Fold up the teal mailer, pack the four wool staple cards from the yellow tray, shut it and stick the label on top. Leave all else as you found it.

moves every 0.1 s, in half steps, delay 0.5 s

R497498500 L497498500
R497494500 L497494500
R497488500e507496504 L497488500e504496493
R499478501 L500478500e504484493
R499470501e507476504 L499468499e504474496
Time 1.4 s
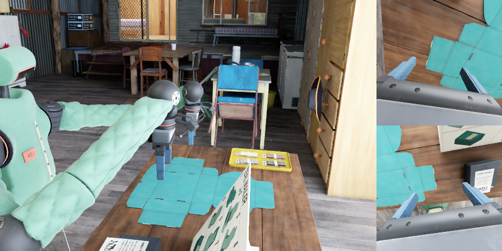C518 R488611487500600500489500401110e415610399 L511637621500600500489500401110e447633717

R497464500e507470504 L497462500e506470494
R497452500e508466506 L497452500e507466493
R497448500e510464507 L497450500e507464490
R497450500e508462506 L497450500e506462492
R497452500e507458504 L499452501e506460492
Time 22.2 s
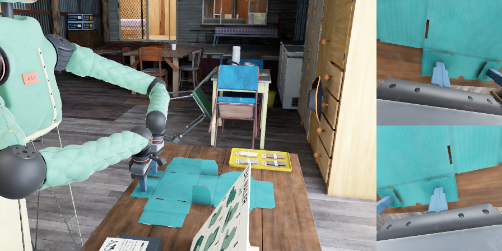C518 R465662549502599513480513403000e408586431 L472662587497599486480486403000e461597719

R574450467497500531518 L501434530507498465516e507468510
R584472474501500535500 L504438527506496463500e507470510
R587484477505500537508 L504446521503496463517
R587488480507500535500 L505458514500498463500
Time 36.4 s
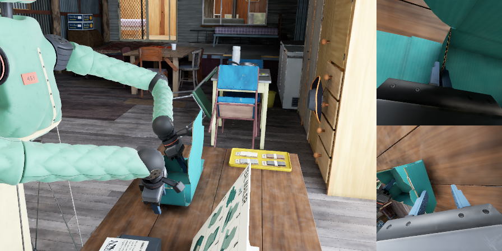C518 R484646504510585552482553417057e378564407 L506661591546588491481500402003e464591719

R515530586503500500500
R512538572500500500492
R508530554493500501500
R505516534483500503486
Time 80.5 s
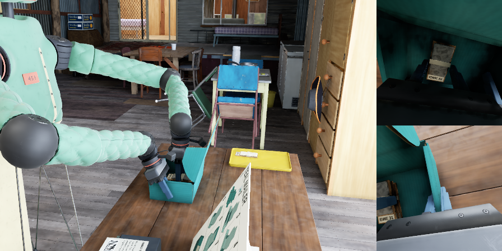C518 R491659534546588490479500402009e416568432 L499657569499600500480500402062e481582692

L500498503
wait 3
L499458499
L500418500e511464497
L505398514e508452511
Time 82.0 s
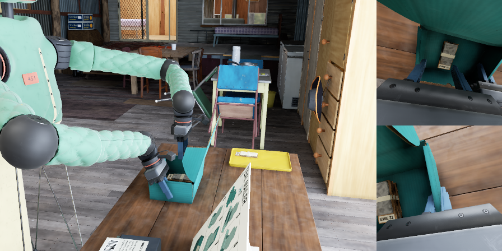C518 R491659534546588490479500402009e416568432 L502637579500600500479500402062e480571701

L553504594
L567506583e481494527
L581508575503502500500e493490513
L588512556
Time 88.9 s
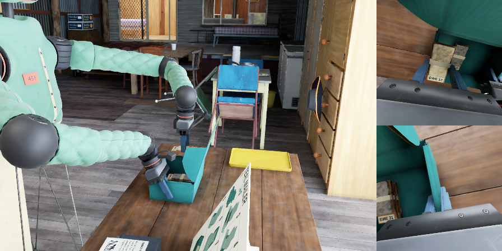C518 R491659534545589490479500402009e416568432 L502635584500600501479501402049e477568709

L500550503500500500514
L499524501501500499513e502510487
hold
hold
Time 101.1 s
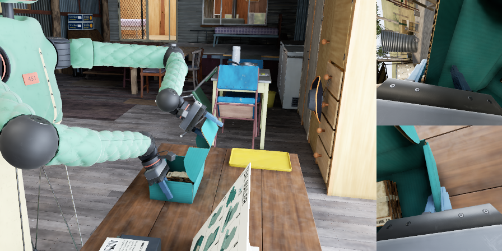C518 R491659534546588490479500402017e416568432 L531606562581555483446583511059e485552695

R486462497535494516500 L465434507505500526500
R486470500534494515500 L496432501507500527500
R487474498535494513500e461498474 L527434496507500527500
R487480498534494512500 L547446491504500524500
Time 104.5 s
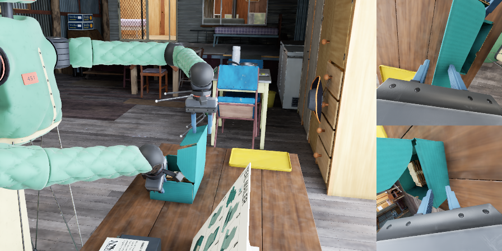C518 R484648531514575565486566426031e387573413 L517610565503600499402503521047e487550689

L452546514497498489500
L457550511497500486500
L462552509497500486500
L469552508497500486500
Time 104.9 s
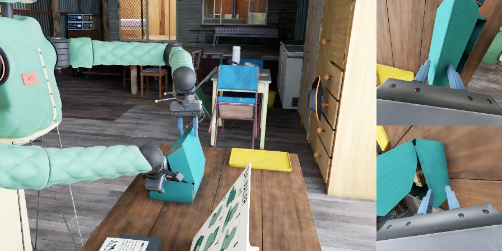C518 R484648531514575565486566426031e387573413 L503615568511599498403512521043e485552695

L476552507
L483546505e499522499
L487540504499500499500
L490532504499500499518
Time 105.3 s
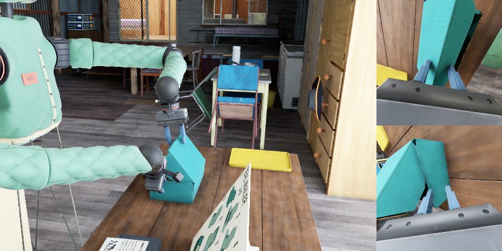C518 R484648531514575565486566426031e387573413 L495623570519598496404519520044e484556697

L483528505
L474526508500500500525
L472528508
L472530508
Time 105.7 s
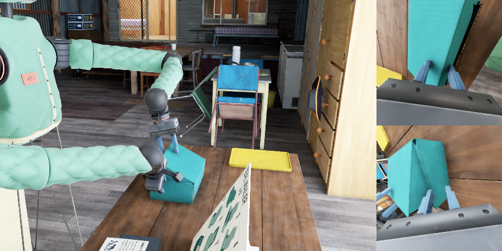C518 R484648531514575564485566426031e387573413 L488635571525597495405525520044e483562697

L480524505
L487518504
L494514503
L499512501
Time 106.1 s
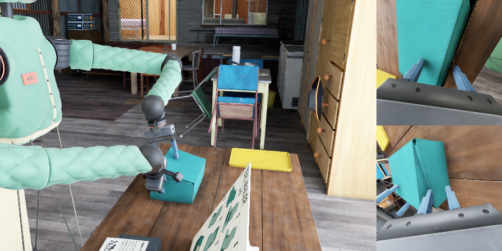C518 R484648531514575565486566426031e387573413 L485641572525597495405526520072e482566698

hold
hold
hold
hold
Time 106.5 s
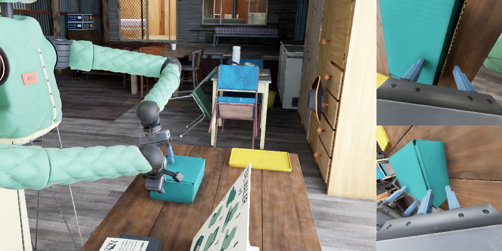C518 R484648531514575565486566426031e387573413 L481646572525597495406526520072e482569698

L501466501500500503496
R496508501 L508436506500498506493
R496480496 L529432527501494507500e497458525
R493446490493502504500 L550450554501490507500e485462548
R489408491486502503500 L566464573500488506500e475470563
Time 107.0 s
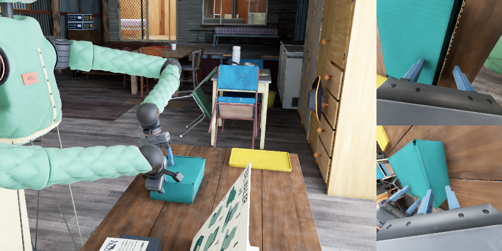C518 R484648531514575564486566426031e387573413 L481647572525597495405526520072e481570698

R489396491480502503500 L568478584499486507495
R519414487487512498500e513450499 L571484587500486506500
R554444481499524493500e516472504 L574488584500486506500
R578472477509532489500 L574488579500486506500
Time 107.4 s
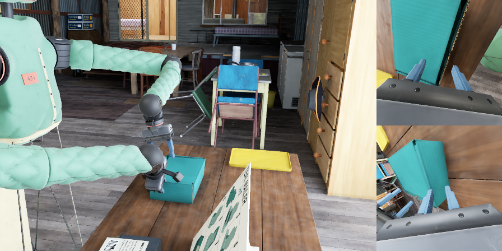C518 R483645530513576564485565426029e386570412 L486637576522598496404522517065e480562704

R584488477516532487500 L574488579500486506496
R585492476517532486500 L574486581500486506500
R584492477517534483500 L573486583500486506500e478490532
R582490478517534483500 L573486583501486504500e484486524
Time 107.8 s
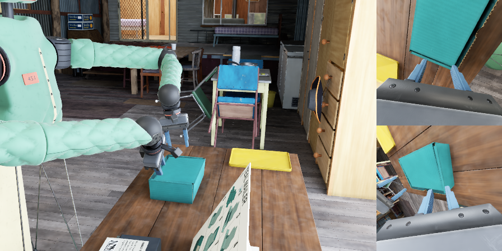C518 R486627527518581556480558421029e386559410 L501632593517598498402517508060e473558719

R579490478517534483503 L573484583501486504496
R578492477517532483500 L573486580500486506500
R581492474517532483500e527528519 L574486581500486506500
R581490474517534483500 L573486580501486504500
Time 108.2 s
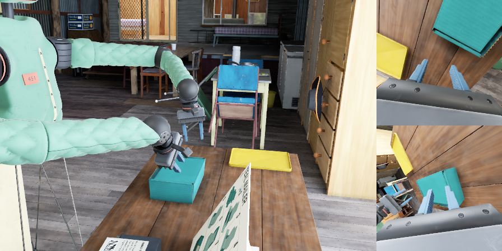C518 R504624522537573557468568434029e387562411 L517630609512599499401512498056e466556729

R581492474517534483500 L571484581501486504496e501496499
R580492473517534483500 L567486577499486504500e503494497
R581490474517532483500 L561486569500488503500
R577492473516532485500 L552488556500490503500
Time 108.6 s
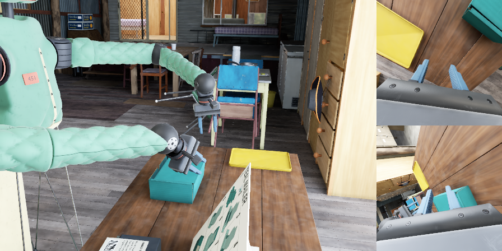C518 R521623517558561554463579451032e390566413 L533628627508600500401508487052e462554735

R571492473514530486500 L538488539500492503500
R557494475513526487500 L518492521
R543494481510520490500
R523496489506512494500
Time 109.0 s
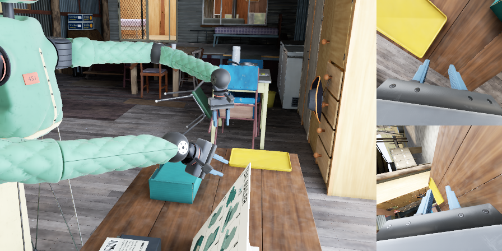C518 R539621512576548545462588470032e393579418 L548625644504600500403504477048e461552737

hold
hold
hold
hold
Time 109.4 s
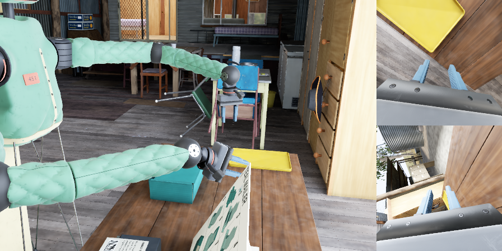C518 R553620507587537533466593486032e395596426 L556624651502600500404502473048e461552737

hold
R497498497
R496498496 L497496497
hold
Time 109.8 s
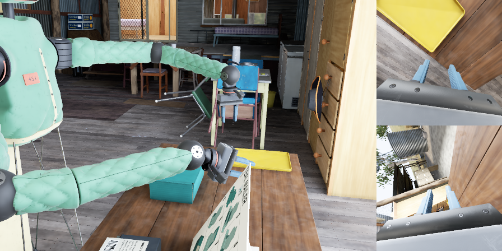C518 R555620506588535531467594489032e396598427 L555624651503600501404503473048e461552737

hold
hold
B497501497
B488502487
B476505472
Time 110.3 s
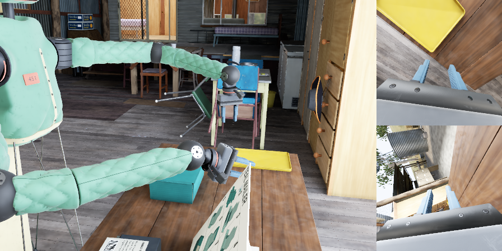C518 R555620506589535530467594489032e395598427 L555624651503600501404503473048e461552737

R487490498500500497500 B464508459
R487490498 B452511447
B443515436
B438516430
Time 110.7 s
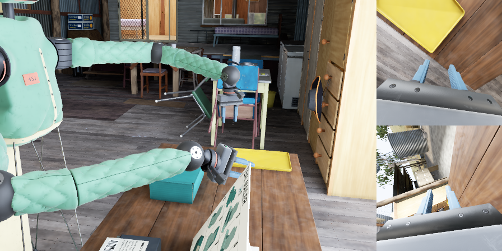C518 R553621503589535529466594489032e391598427 L555625648502600500403502475048e461552735

B438515430
B439514432
B442513434
B450511442
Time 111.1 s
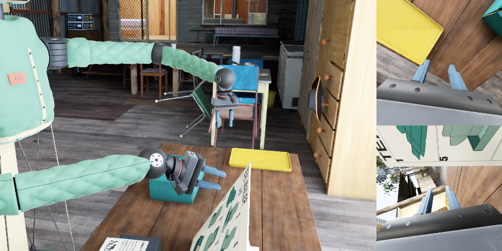C518 R525620483592534518466594493032e362599426 L545624627503600500401503487048e462552728

B458509451
B469506465
L500498500 B482503480
hold
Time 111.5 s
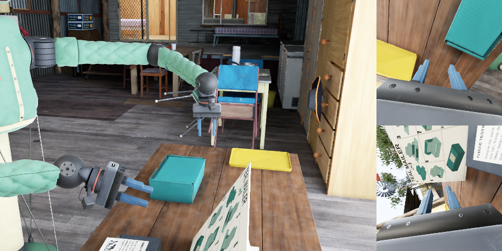C518 R469620457594534497466594501032e292599440 L521624592503600500400503509048e464552706

hold
hold
hold
hold
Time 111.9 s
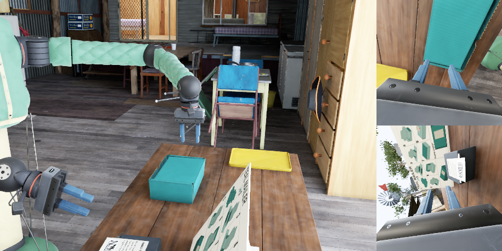C518 R441620449593534487466594504032e266599450 L507624578503600499402503520048e463552697

hold
hold
hold
hold
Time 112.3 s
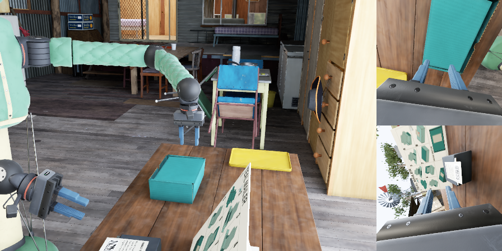C518 R440621447593535486466594505032e262599452 L507625576502600500402502520048e462552695

hold
R496518501
R496540501
R497552503
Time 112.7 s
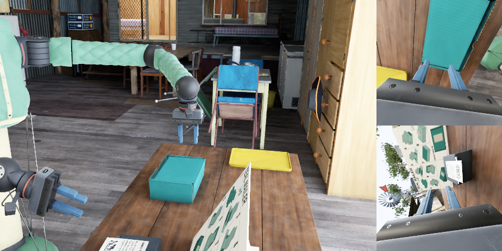C518 R440620448593534486466594505032e262599451 L507624577503600499402503520048e462552696

R499544501
R499528501
R499508501
hold
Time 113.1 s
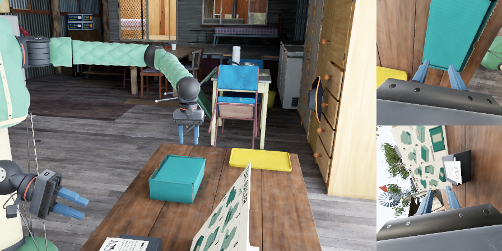C518 R440625448593534487466594505032e262602453 L507624577503600499402503520048e462552696

hold
hold
hold
R496496499
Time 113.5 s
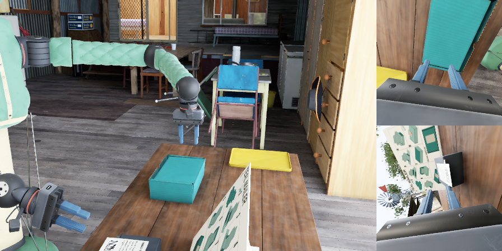C518 R440631448593534486466594505032e262606454 L507624577503600499402503520048e462552696

hold
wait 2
R509522494
R524546488500502500500
R538556485
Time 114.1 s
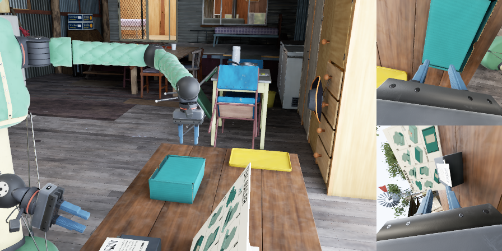C518 R440631448593534486466594505032e262605454 L507624577503600499402503520048e462552696

R544544485500502500500
R544528488
R537512492
R521502496
